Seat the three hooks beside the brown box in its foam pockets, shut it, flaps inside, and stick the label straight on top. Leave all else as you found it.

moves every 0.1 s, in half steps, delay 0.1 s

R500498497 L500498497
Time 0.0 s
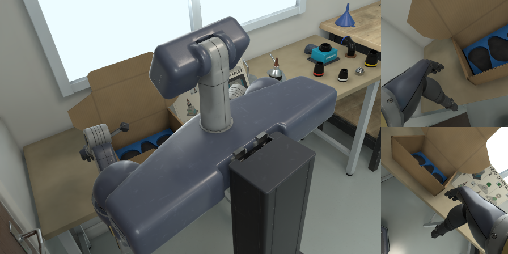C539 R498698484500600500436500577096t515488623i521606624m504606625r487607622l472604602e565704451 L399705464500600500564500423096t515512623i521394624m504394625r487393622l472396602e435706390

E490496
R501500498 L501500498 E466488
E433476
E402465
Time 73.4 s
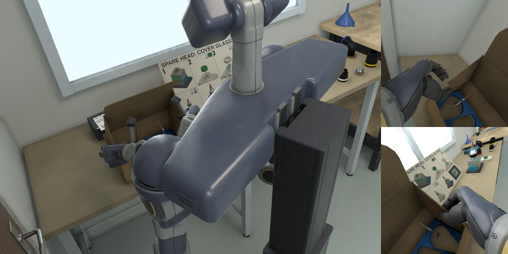C539 R469697519441552562573500569000t514537624i519550623m505549624r490543556l478541551e546701442 L409696475478553582597500526028t515475624i524431625m507431625r490459565l478461559e466700372

Rm499488493 L483454480494522504500t500520500i500480500m500480500
L480434508490536506500t500518500i500482500m500482500r500500501
L483414529486550511500t500512500e434482540
L489402539484556514500
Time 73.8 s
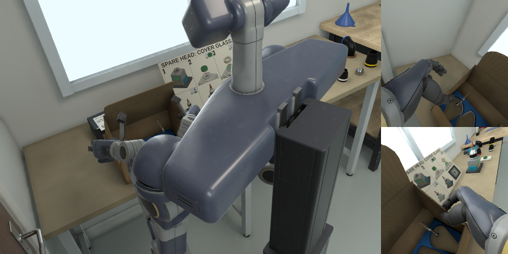C539 R469697519441552562573500569000t514537624i519549623m506549624r490543556l478541551e546701442 L407685473494558581600504505067t515494625i524411626m507412625r490460566l479461559e466700370

L499396542483558516500
L518390543483556520500
L534388542484552523500
L556396544484546526500
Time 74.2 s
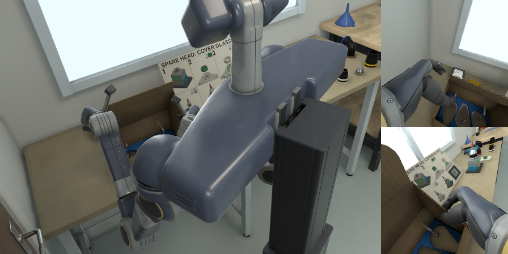C539 R469697518441552562573500569000t514537624i519549623m506549624r490543556l478541551e546701442 L409662482518569571591515462073t515497625i524409625m507409625r490460566l479461559e445691383

L570408552485540528500
Rt496532484 L573432572488538532500
L568454591490538533500
L555478603492538532500e487438556
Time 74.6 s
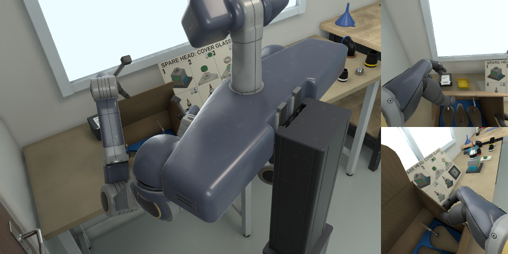C539 R469697519441552562573500569000t514537624i519549623m506549624r490543556l478541551e546701442 L424645495520580556570528434073t515497625i524409625m507409625r490460566l479461559e433675398

L544496606498538530500e494446546
L537516586502534526500
L531526559503526520500
L526532516503516513500
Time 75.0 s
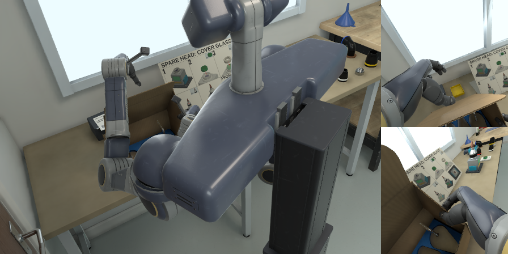C539 R469697519441552562573500569000t514537624i519549623m506549624r490543556l478541551e546701442 L433645516517586549542538418073t515497625i524409625m507409625r490460566l479461559e432663409

L522532480
L519532463
L517530462503498499500
L517532466503500499500
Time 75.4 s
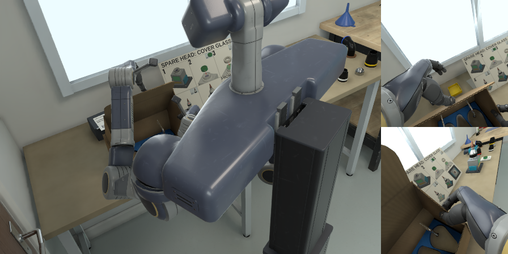C539 R469698519441552562573500569000t514537624i519549623m506549624r490543556l478541551e546701442 L438652512516586549537541417072t515497625i524409625m507409625r490460566l479461559e434668406

L517538471502500501500
R496498498500498500500 L516546474502500501500t499504499
L513550480502500501500
L509554487504500502500t498509499
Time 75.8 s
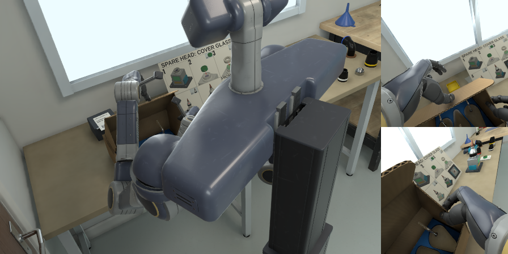C539 R469699519442553561573501569000t512537624i519549623m506549624r490543556l478541551e546701441 L441659507515585551537543418065t516490625i524409625m507409625r490460566l479461559e437677399

L503560495t498512499
L497560505502500501500t498512499
L494556512504500502500t498513499
L490550515t498512499
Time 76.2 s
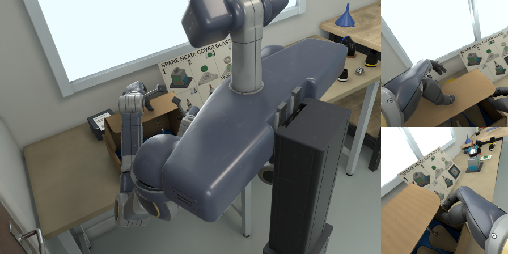C539 R469699519441553562573500569000t513537624i519550623m506549624r490543556l478541551e546701441 L441669507514584553536545419070t516495624i524409625m507409625r490460566l479461559e440683394

L489540517t497508499
L492524512502500501500t497503500
Lt497499500
Lt497497501
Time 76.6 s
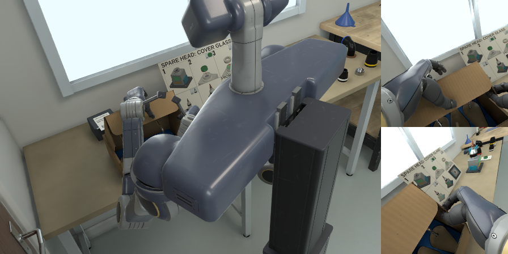C539 R469698519441552562573500569000t513537624i519550623m506549624r490543556l478541551e546701442 L440676510514583554536546419081t516505623i524409625m507409625r490460566l479461559e442684393

Lt497495501
Lt498493501i500504500m500504500
Lt499486501i500505500m500505500
R498502495t498525489i501489495m499490494 L498506495t500486500m500505500
Rt499509497i501496498m500497498 L498508495i500505500m500505500
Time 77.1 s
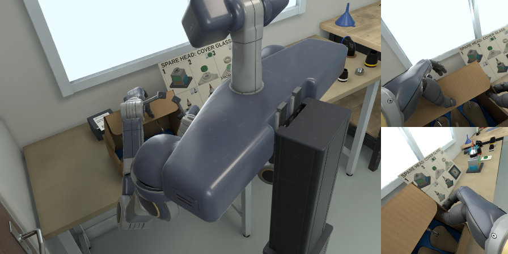C539 R469698519441552562573500569000t513537624i519550623m506549624r490543556l478541551e546701442 L440676509514583554536546419071t515499624i524414625m507414625r490459566l479461559e442685392

Rt500499500i500501500m500501500 L498508495t500490501i500505500m500505500r500500499l500500499
Rt499498500i499502500m500502500 L498508495t500478499i499512499m500512498r500500497l500500498
R501502494t499497500i499503500m500503500 L498508495498498499500t501465495i499517498m499516496l501500497
R509504482499498497500t499496500i499504500m500504500 L499508497t501468495i499513498m499512497r500500497l501499497
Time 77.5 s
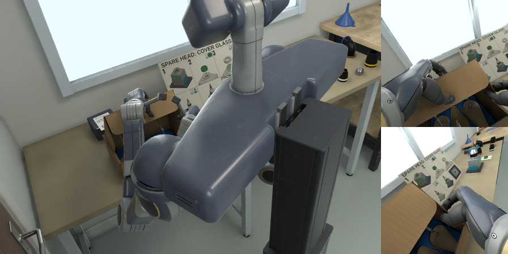C539 R469698518441553561572500569003t513534624i519552624m506552625r490543556l478541551e546701442 L440676508514584553536546419045t517483624i523424625m506424624r490459564l479461558e442685392

R519506472499494497500t501492500i501513501m500513500r500499504l500500503 L499508497t498506500i501493501m500492502r500500502l500500502
R533508470496484495500t501494500i503516501m500512500l500499503 Lt497518501i501488501m500488502r500500502l500500502
R543508477491476491500t502497500i503511501r500498507l501498506 Lt496522501i501486501m500486502
R542508506488468485500i503503501r500500504l500499503 Lt496514500i500496500m500496500r500500502l500500501
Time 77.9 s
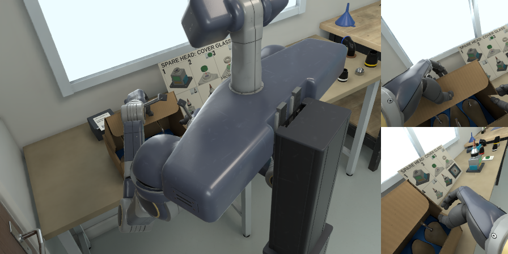C539 R474700513438556554566500575022t514528624i520565625m506564625r490542559l478541554e551700434 L440677508514584553536546419055t517487624i524417626m506417625r490459565l479461559e443686391

R531508536486464479500i502498500r500500504l500500503 L498504499t497508500i500501500m500501500
R507506551487468477500i502498500r500500502l500500502 L503514495507500504500t497503500
R481506553489472478500r500500502 L506524488515500506500t498500500i500502500
R467510546490476479500r500500502 L509532482519500507500t498497500
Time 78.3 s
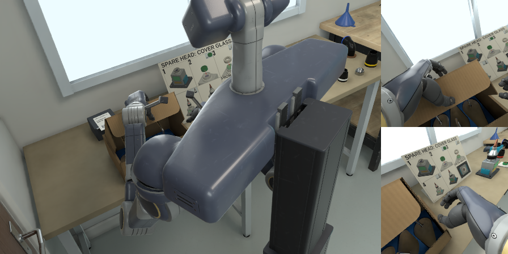C539 R478702520437570533546500589022t515528624i523566625m506565625r490541564l478540558e552699429 L441678507512582556535550421067t515498624i524416626m506416625r490460566l478461559e444687390

R466514541493480483500l501500501 L508538480520500508500t498495500
R473520531497484489500r500499501 L508542480520500508500t499493500r500501500
R481526519498490495500r500499501 L506544483520500508500t499492500
R488526510499494497500l500499501 L505544487520500508500t499491500
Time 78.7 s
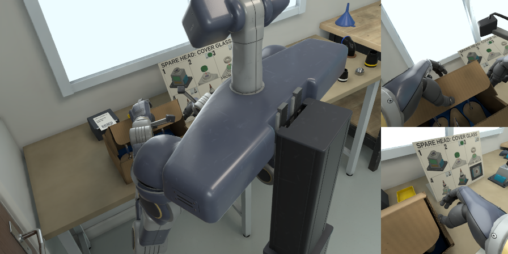C539 R471706528441578520533500594022t515528624i524566625m506565625r490541566l479540559e544701442 L443684503507573568531563429065t514497624i524417626m506417625r490460566l478461559e452695379

R494522504 L504546488520500508500t499490500
R498512499 L503546490520500508500t499490500r501500501
R501510498499500497500 L503544495519500507500t500491500
Rt497498501 L502544496520500506500t500492500
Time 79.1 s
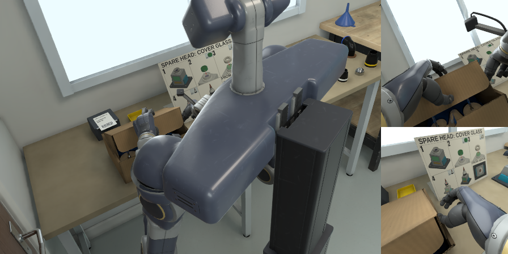C539 R470709529441578519531500595021t518530624i524566625m506565625r490540566l478539560e544701443 L444693500501561579526576441059t514491624i524417626m506417625r490460567l478461559e458698369

Rt496498501 L500544496518500505500t501493500
Rt495497501 L499538497
Rt494497500 L497528501495500497500
Rt493497500 L497516505479500489500r500500499
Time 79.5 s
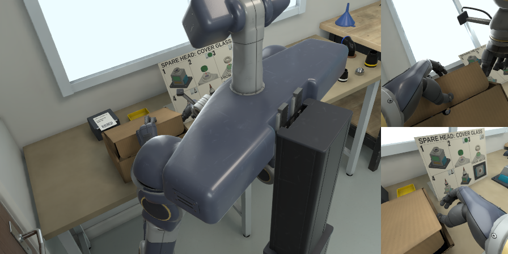C539 R470709529441578519531500595021t518529624i524566625m506565625r490540566l478539560e544701443 L445699499500555583524581447056t515487624i524417626m506417625r491460567l478461559e457698366

R501506498 L498510508464500483500
R507492499t492496500 L504510500458502481500t500497500e503498529
R516478499t492496501 L511514488460502482500t500502500r499500500
R530460502 L511518483471500487500t500504500
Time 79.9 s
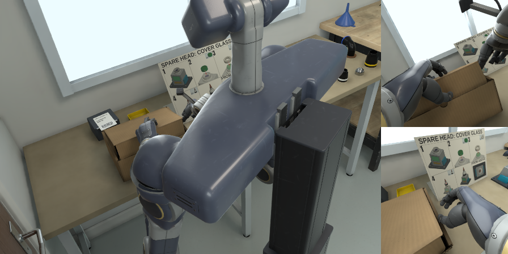C539 R471708529441579519531500595023t513527624i524566625m506565625r490540566l478539560e544701443 L445702498508574567532561428053t515484624i524417626m506416625r491460565l478461559e460699370

R544450502t502501500 L512524481482500491500t500505500m500502500
R552452500t504502500 L509530487491500495500m500503500r500500501
R552460500 L505534494496500498500m500504500
R543470500 L504536497m500505500
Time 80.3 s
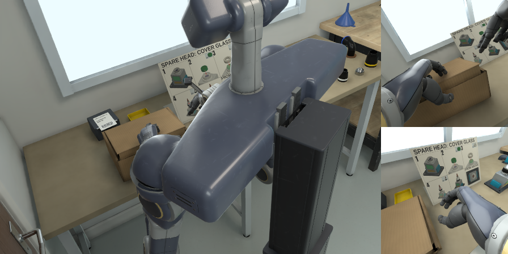C539 R482697530441579519531500595023t514527625i524566625m506565625r490540566l478539560e544701442 L447709495512581557535550421058t515489624i524417626m506414625r490460566l478461559e460699370

R532478499t501501500 L501532498m500505500
R517488498 L501518498m500505500
R507496499
Lm500504499
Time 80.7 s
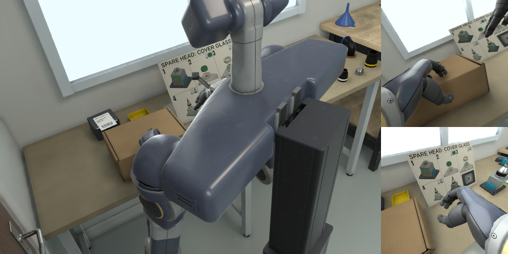C539 R486694530442579519531500595023t514528625i524566625m506565625r490540566l478539560e544701442 L447713495512581557535550421058t515489624i524417626m506416626r490460566l478461559e461699369

L502498496
L505484491
L508466484m500504500
L512448477m500499500
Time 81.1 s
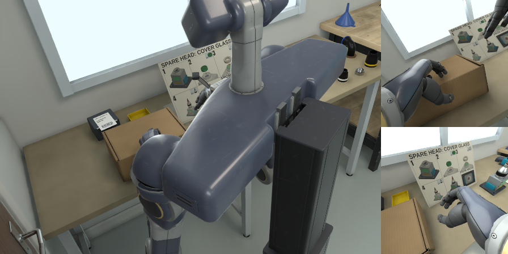C539 R486694530442579519531500595023t515528625i524566625m506565625r490540566l478539560e544701442 L448711494512581557535550421056t515489624i524417626m506420625r490460566l478461559e461699369

L515440472m500497501
L515446476
L511460483m500498500
L505480491
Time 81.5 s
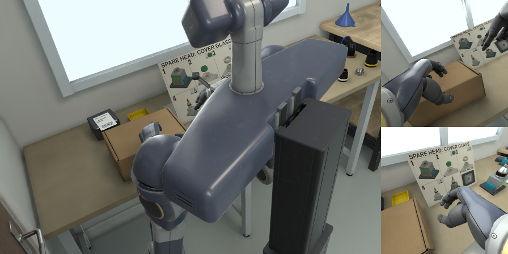C539 R486694530442579519531500595023t515528625i524566625m506565625r490540566l478539560e544701442 L451700489512581557535550421057t515489624i524417626m507417626r490460566l478461559e464700367

L502494496
hold
L501498498
R500496496502498501500t500505500i500497501m500497501 L499496497t500496500i500504500m500504500
R497490492505490498500t500506500i500496501m500496501 L496490498t500488500i500512500m500512500
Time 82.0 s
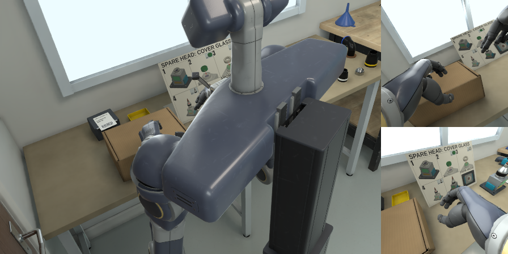C539 R486694530441579519531500595023t515528625i524566625m506565625r490540566l478539560e544701442 L451699489512581557535550421057t515489624i524417626m507417625r490460566l478461559e464700367

R493484487509480496500t500506500i500495500m500496500 L490480497501502503500t500488500
R488474480513468493500t500506500i500493500m500494500 L478472495504506505500t500497500i500501500m500501500
R483466471518458491500t500506500i500493500m500494500 L466470496506508505500t501493499i499503499m500502499r500499498l501500499
R481460468521450490500t500505500i500494500m500495500 L452466498507512508500t500501500i500502500m499500500r500499500l501500500
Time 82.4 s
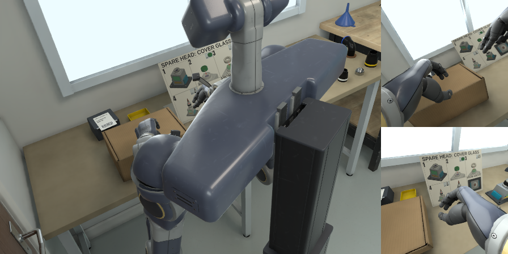C539 R483689526442580513508489599007t515536625i524558626m506558626r490540566l478539560e544701441 L446693488512580559531553421039t515480624i524425626m507425625r490460566l478461559e460699368

R479458467522448489500t500506499i500493499m500494499 L441462497510514512500t500496499i500506499m500505499r500500499
R479456467523448490500t500505500m500494500 L434460497511516513500t500493499i500507499m500506499r500500497l500500498
R479458467523446490500t500503499i500498499m500499499 L430460500512518511500t500499500i500501500m500499500r500500501l500500501
R479458467523446490500t501507498i499497499m500498499r500500499l501501499 L429456502512518511500t500496500i500502500m500501500r500499500l500500499
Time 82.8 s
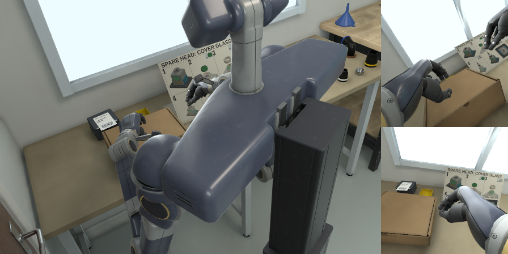C539 R479681519445583505472476593000t515541625i524552625m506552626r490540566l478539560e543701444 L434686489512577563518560422027t515474623i524432625m506431624r490460564l479461558e453697369

R479458467522446489500t501513495i498494498m499496497r500500497l501500497 L431454503514516512500t500504501i500498501m500498501r500500502l500500501
R479458467522446489500t502515495i498492498m499493497l501501497e491490565 L431454503515516510500t500502501m500501501
R479458467523446490500t501505498i499497499m500498499r500500497e493486571 L431454503515518510500l500500501
R479458467523446490500t501502499i500498499m500499500r500500497l501500498 L430452500516518508500i500499500
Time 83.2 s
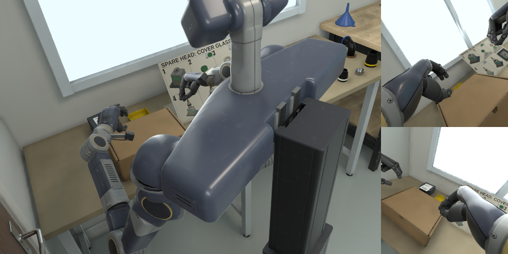C539 R474672512452588499436466568000t515545624i523551626m506552624r490540563l479539557e540700455 L418676490515571569503569428031t515476624i524431626m506429625r490460566l479461559e440691372

R477458466522446489500r500500497l500500498 L431454498516518508500
R478458464522446489500t501503499r500501498l500500498 L435460496516518508500
R478458464522448489500l500501499 L442464495517516506500
R479460467521450490500 L452470493515514506500
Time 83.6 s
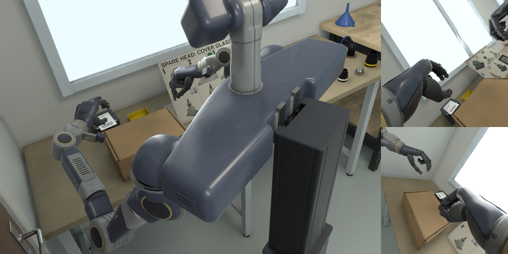C539 R469664505461592496412464530000t515543624i524551625m506552625r490540561l479540555e537695472 L403667490520564574489577437031t515477625i524430625m506430625r490460566l478461560e429682377

R482464468518454491500 L461476493512512504500
R488472476514466491500 L471484494508508502500
R490480484509476496500 L484488496506504501500
R497488489505488498500 L493492496
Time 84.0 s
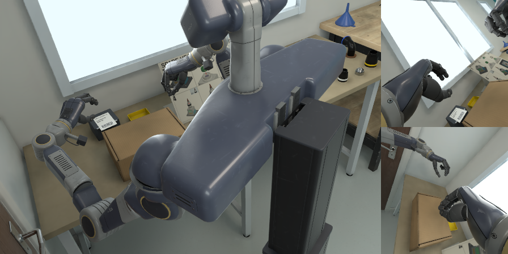C539 R466657499469595498405469497000t515543624i524551625m506552625r490541561l479540555e533687486 L395662490525558578483581445031t515477625i524430626m506430625r490460566l478461560e424676382

hold
hold
hold
hold
hold
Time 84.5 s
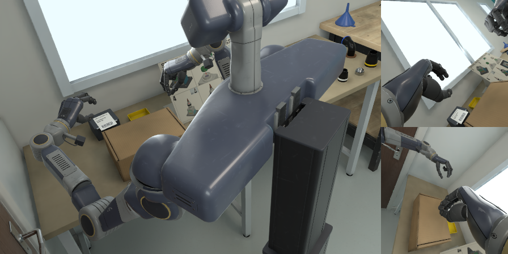C539 R466656498469595498405469494000t515543624i524551625m506552625r490541561l479540555e532685487 L394661489525557578483582445031t515477625i524430626m506430625r490460566l478461560e424675382

Re514496507
Re537490519
Re553484527
Re560478528
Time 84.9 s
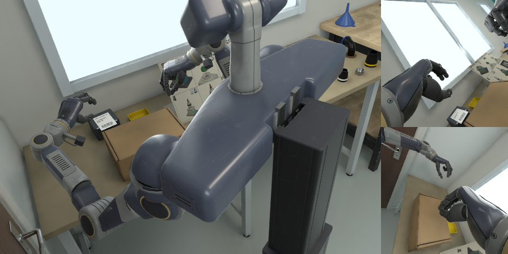C539 R465656499469595498405469494000t515543624i524551625m506552625r490541561l479540555e535684489 L394661489525557578483582445031t515477625i524430626m506430625r490460566l478461560e424675382

Re560474528
Re561470527
Re561464527
Re561458527
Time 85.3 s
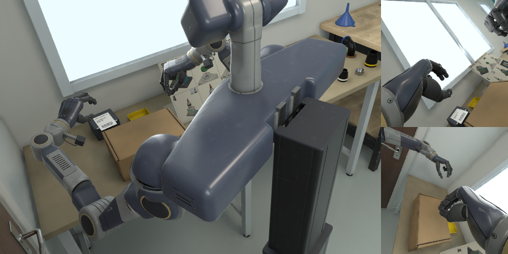C539 R466656499469595498405469494000t515543624i524551625m506552625r490541561l479540555e549678496 L394661490525557578483582445031t515477625i524430625m506430625r490460566l478461560e424675382

Re561452527
R501498498e560446524
Re558438523
Re553438519
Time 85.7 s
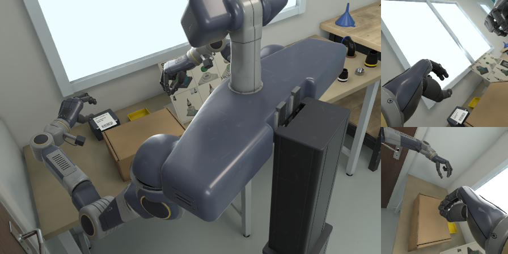C539 R466656499469595498405469494000t515543624i524551625m506552625r490541561l479540555e562668501 L394661490525557578483582445031t515477625i524430625m506430625r490460566l478461560e424675382

R501500498e530458511
hold
hold
hold
B504498500
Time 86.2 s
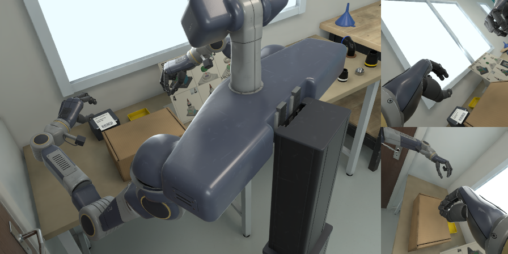C539 R465656499469595498405469494000t515543624i524551625m506552625r490541561l479540555e570659504 L394661490525558578483582445031t515477625i524430625m506430625r490460566l478461560e424675382

B513494500
B525488500
B535484500
B542480500
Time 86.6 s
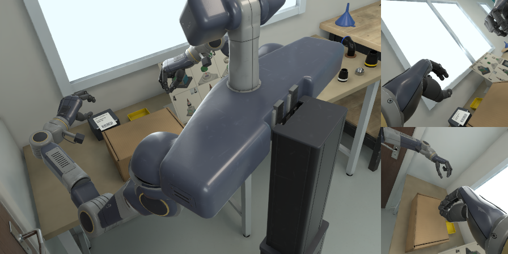C539 R463655503469595499405469494000t515543624i524551625m506552625r490541561l479540555e567659509 L392661493525557578483582446031t515477625i524430626m506430625r490460566l478461560e421675388

B546478500
B547478500
L505496494 B545480500
B539482500
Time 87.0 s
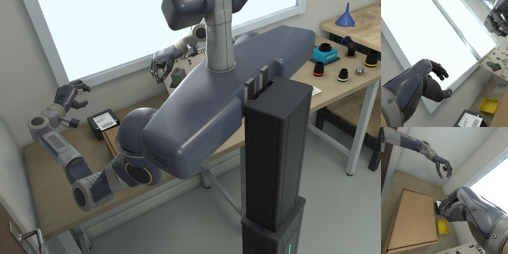C539 R453657525469595498405469494000t515543624i524551625m506552625r490541561l479540555e558659529 L382662515525558578483582445031t515477625i524430626m506430625r490460566l478461560e412675408

B529486500
B519491500
hold
hold
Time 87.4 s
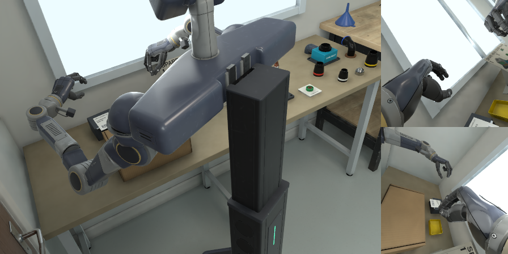C539 R446657538469595498405469494000t515543624i524551625m506552625r490541561l479540555e552659542 L375662529525558578483582445031t515477625i524430626m506430625r490460566l478461560e405675421

hold
hold
hold
hold
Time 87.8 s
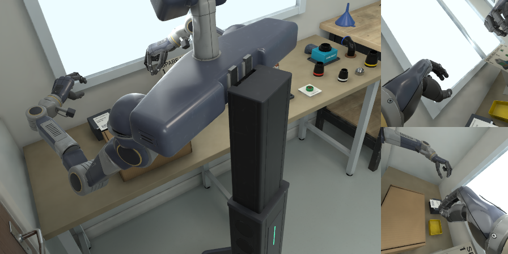C539 R447656536469595498405469494000t515543624i524551625m506552625r490541561l479540555e551659542 L376661527525557578483582445031t515477625i524430626m506430625r490460566l478461560e405675421

hold
hold
hold
hold
